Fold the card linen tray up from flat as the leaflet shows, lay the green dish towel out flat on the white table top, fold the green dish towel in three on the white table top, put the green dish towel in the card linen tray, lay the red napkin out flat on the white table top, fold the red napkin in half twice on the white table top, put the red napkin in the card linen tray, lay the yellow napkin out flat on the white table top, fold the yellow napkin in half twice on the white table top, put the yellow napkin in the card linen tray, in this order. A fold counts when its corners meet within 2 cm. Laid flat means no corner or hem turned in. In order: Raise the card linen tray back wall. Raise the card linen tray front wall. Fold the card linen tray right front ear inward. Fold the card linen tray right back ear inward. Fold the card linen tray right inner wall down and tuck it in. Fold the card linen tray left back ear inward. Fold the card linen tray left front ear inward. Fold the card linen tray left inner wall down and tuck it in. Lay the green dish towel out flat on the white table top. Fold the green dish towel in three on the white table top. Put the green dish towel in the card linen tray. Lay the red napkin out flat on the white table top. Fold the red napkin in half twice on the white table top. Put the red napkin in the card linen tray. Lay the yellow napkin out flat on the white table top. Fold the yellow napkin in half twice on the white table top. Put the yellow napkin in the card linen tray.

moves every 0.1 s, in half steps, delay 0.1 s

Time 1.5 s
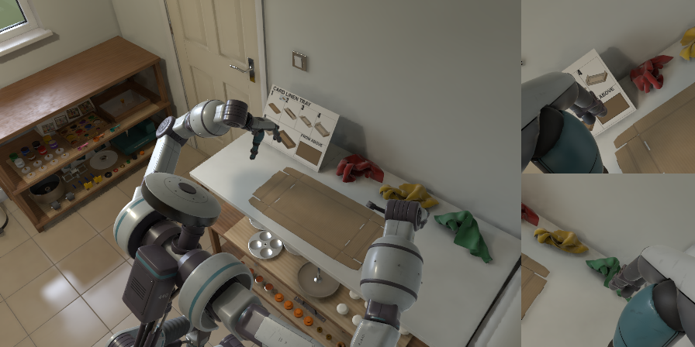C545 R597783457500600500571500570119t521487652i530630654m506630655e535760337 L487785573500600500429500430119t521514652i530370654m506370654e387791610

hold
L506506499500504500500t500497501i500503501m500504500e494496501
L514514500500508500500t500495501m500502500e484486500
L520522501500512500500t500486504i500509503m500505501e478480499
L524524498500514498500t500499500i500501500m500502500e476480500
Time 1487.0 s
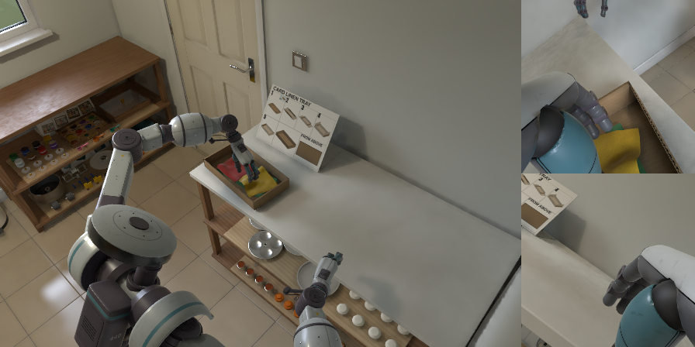C545 R543854470529584547544445571061t522517653i530599655m506599655e517806312 L461850602502600498433503574066t522485653i530399654m506399654e347779577

hold
hold
L493492505500492498500t500501500i500499500m500499500
L487484508499484496500
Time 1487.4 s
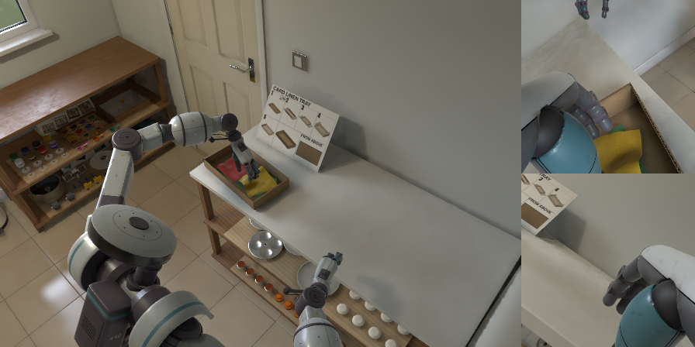C545 R543854470529584546544445571061t522517653i530599655m506599655e517806312 L461849602502600498433503574067t522486653i530399654m506398654e347779577

L483478511499478494500t500502500i500498500m500498500
L485480508497478492500
L483480511497476492500t500503500i500497500m500497500e451496495
L483480511497476492500t500501500i500498500m500499500e448494494
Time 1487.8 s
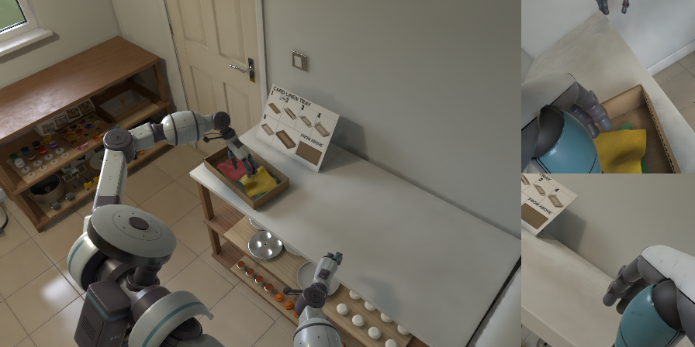C545 R543854470529584547544445571061t522517653i530599655m506599655e517806312 L458845604506600497423507563070t522487653i530397654m506397654e339779577

L479476509499474492500t500503500i500497500m500497500e444492492
L477474510498472490500t500502500i500499500m500499500e438492489
L475476506497470490500t500504500i500497500m500496500
L477472506497468490500t500502500i500499500m500499500
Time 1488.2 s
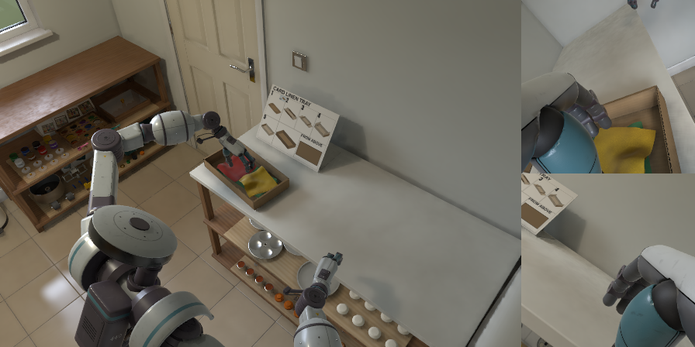C545 R543855470529584547544445571061t522517653i530599655m506599655e517806312 L454840606512599498412512547075t522490653i530394655m506394654e328777576

L474474504497466490500t500504500i500496500m500496500
L470474505498466488500t500502500i500498500m500499500
L466472503498464488500t500505500i500495500m500495500
L464470501496464488500t500502500i500498500m500498500e424516477
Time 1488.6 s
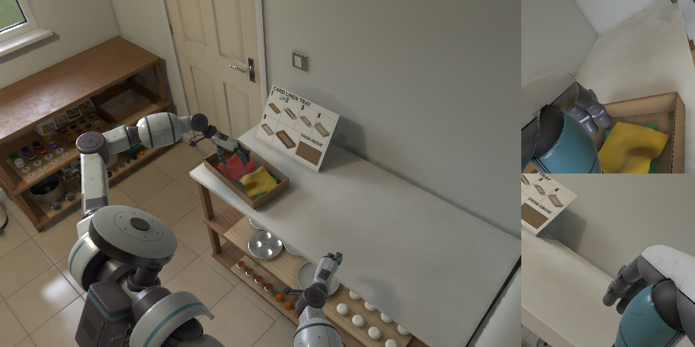C545 R543854470529584547544445571061t522517653i530599655m506599655e517806311 L448834607520598500405519524082t521493653i530391655m506391654e314777572

L464472499496464488500t500504500i500496500m500495500e423528475
L464474499496464488500t500502500i500498500m500498500e429528474
L463476498497464490500t500505500i500495500m500495500e435526473
L465472497498464490500t500502500i500498500m500498500e437524473
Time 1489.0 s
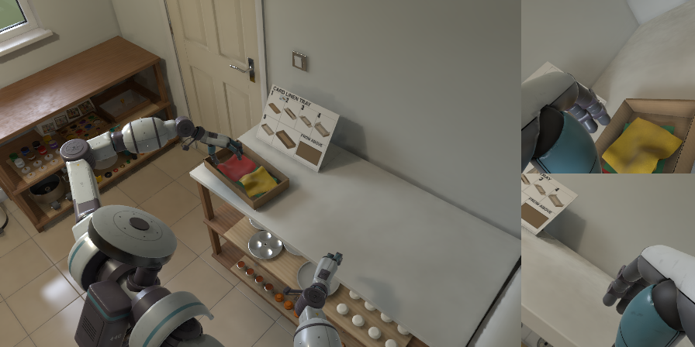C545 R543855470529584547544445571061t522517653i530599655m506599655e517806312 L441829607527596503404527498090t521497654i530387655m506387654e298781567

L465478495499466492500t500504500i500496500m500496500e443522472
L465478495499466492500t500502500i500498500m500498500e447520474
L462482490497468496500t500505500i500495500m500495500
L461480484498470500500t500502500i500498500m500498500
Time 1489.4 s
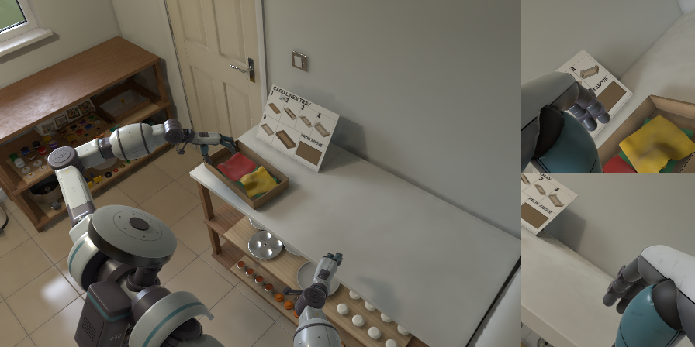C545 R543854470529584547544445571061t522517653i530599655m506599655e517806312 L434824607531595509409532474098t521501653i530383655m506383654e287786562

L458484478498472502500t500504500i500496500m500495500
L458484474500474502500t500502500i500498500m500498500
L457486472500474502500t500505500i500495500m500495500
L457488470498476502500t500502500i500498500m500498500
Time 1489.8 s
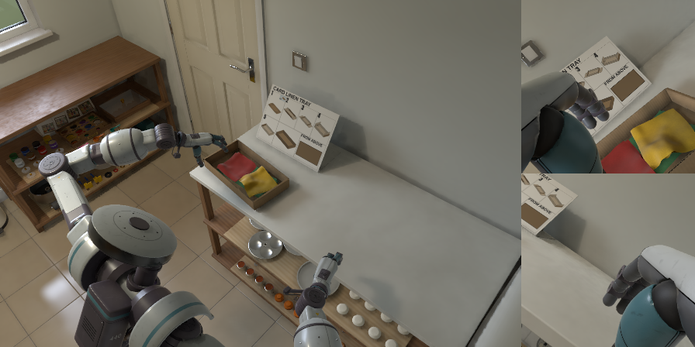C545 R543854470529584547544445571061t522517653i530599655m506599655e517806312 L425820602528595514416531456107t521506653i530378655m506379654e278789557

L457490472498478502500t500504499i500496500m500495500
L460490476499480504500t500506498i500494499m500493500
L476494486
L491498495500496502500
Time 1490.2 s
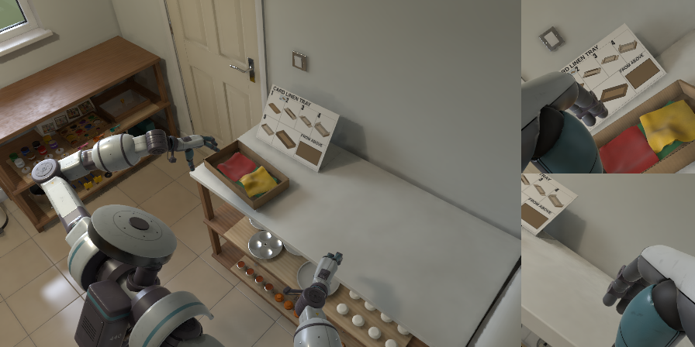C545 R543854470529584547544445571061t522517653i530599655m506599655e517806312 L416818597524596517423530443119t521512652i530371654m506372654e272793552

hold
hold
hold
hold
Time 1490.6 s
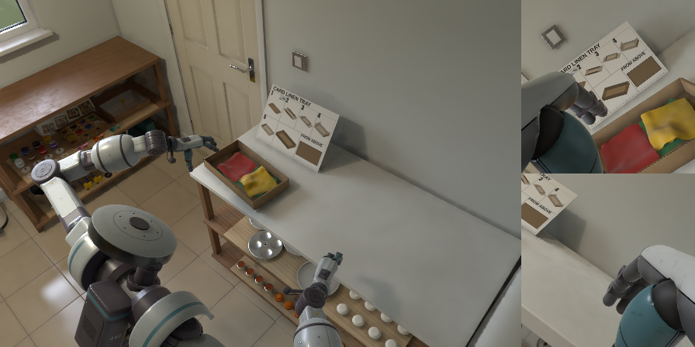C545 R543854470529584546544445571061t522517653i530599655m506599655e517806312 L416818597524596518423529443119t521514652i530370654m506370654e271793551

hold
hold
hold
hold
